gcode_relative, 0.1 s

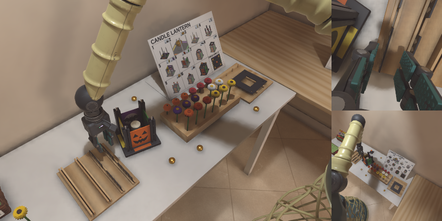R 779 -356 91, 0 0 -100, 75 66 0, 36. Base. Camera 552 228 878, -1 -69 -73, -100 2 0

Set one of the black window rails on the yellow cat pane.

G91 G1 X-0.7 Y-1.0 Z-12.3 A0.0 B0.0 C0.0 S22.0
